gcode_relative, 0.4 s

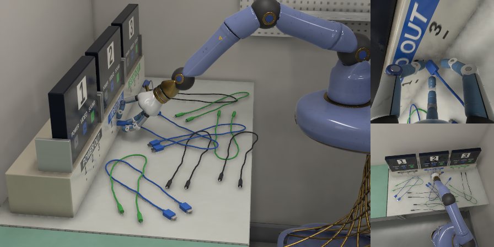R 788 162 847, 77 4 -63, -63 -2 -77, 38, tips 0 -24 145, 25 14 147, -25 14 147. Base. Camera 327 1836 1645, 14 -90 -42, -99 -16 1

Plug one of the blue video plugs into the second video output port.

G91 G1 X-4.6 Y-0.5 Z5.0 A0.0 B0.0 C0.0 S34.5
M100 (thumb) 0.0 6.9 -1.4
M100 (index) -4.1 -3.2 -1.0
M100 (middle) 5.0 -2.5 -0.2
